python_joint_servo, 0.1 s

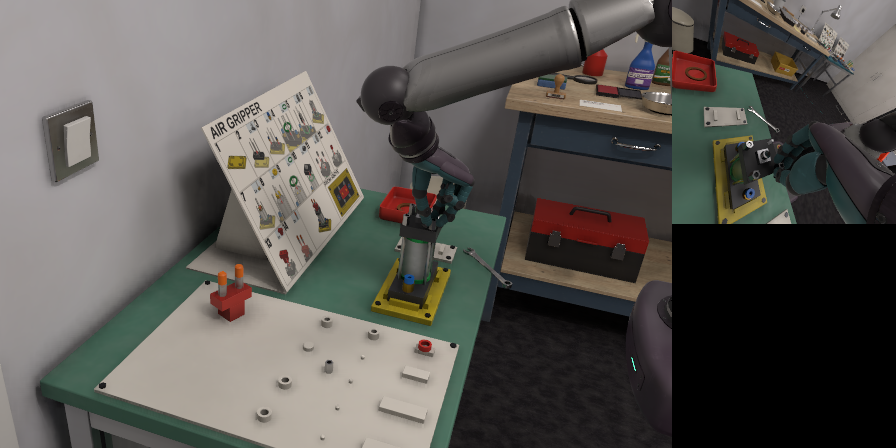R joints -4 28 6 86 -24 97 148, 473 -18 152, 1 0 -100, -69 -72 0, 3, tips 15 37 124, 23 55 125, 5 56 125, -10 43 56, -22 42 51. Torso joints 633. Base. Camera 344 881 588, 27 -85 -46, -94 -33 6
arm.servo_j([-0.074, 0.485, 0.110, 1.507, -0.416, 1.689, 2.590])
arm.gripper.move(0.003)
arm.move_thumb(0.015, 0.037, 0.124)
arm.move_index(0.023, 0.055, 0.125)
arm.move_middle(0.005, 0.056, 0.125)
arm.move_ring(-0.010, 0.043, 0.056)
arm.move_little(-0.022, 0.042, 0.051)
torso.move(0.633)
base.move(0.000, 0.000, 0.000)

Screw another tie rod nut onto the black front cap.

arm.servo_j([-0.071, 0.492, 0.107, 1.498, -0.402, 1.699, 2.597])
arm.gripper.move(0.012)
arm.move_thumb(0.015, 0.032, 0.124)
arm.move_index(0.023, 0.059, 0.125)
arm.move_middle(0.005, 0.059, 0.125)
arm.move_ring(-0.011, 0.043, 0.056)
arm.move_little(-0.022, 0.042, 0.050)
